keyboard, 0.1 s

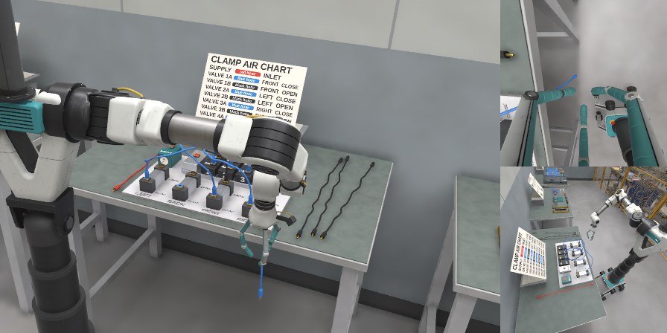R 74 950 1165, -1 99 11, -75 7 -65, 37, tips 0 -25 199, 21 12 200, -22 13 200. Base. Camera 1803, 2 48 87, 100 -5 0

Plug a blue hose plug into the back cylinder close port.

> f14 s1 e4 x1
